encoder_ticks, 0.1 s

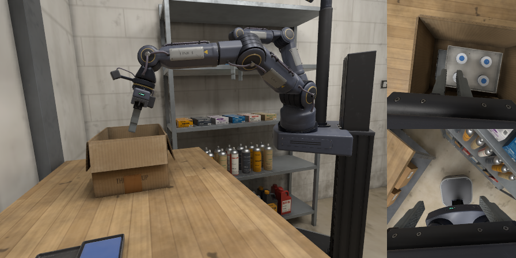R joints -50 29 -3 76 -12 90 48, 374 48 361, 0 0 -100, 0 -100 0, 110. L joints 60 48 44 40 -55 70 -165, 492 718 178, 20 26 -95, 74 -67 -3, 19. Torso joints 593. Camera 3 1150 264, 51 -84 -16, -86 -51 -4
1485,2374,2015,2914,1910,3073,2599,110,2728,2599,2553,2502,1418,2849,171,19,593

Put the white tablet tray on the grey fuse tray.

1484,2374,2016,2914,1910,3074,2599,110,2729,2570,2578,2519,1404,2875,199,19,592
